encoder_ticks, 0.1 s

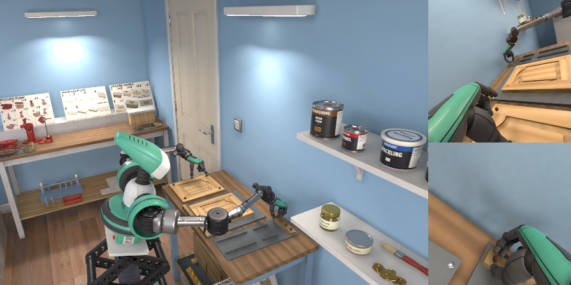R joints 103 29 -84 58 70 -58 27, 764 -180 40, 0 0 -100, 99 11 0, 20, tips 15 29 124, 24 64 125, 6 65 125, -10 40 66, -21 39 59. L joints 136 95 -116 109 135 -54 -41, 495 305 108, 6 -41 -91, -68 65 -34, 72, tips 15 12 123, 15 -105 124, 6 -44 74, -10 -40 66, -21 -40 59. Torso joints 131. Base. Camera -81 -1460 1089, 33 86 -38, 93 -37 -2
3223,2379,1093,2708,2840,1383,2352,20,15,29,124,24,64,125,6,65,125,-10,40,66,-21,39,59,3598,3127,725,3284,3581,1431,1585,72,15,12,123,15,-105,124,6,-44,74,-10,-40,66,-21,-40,59,131,0,0,2048

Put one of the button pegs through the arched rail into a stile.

3223,2379,1093,2707,2840,1384,2352,12,15,33,124,24,60,125,6,60,125,-10,40,66,-21,39,59,3598,3127,725,3283,3581,1431,1585,71,15,11,123,15,-106,124,6,-44,74,-10,-40,66,-21,-40,59,131,0,0,2048
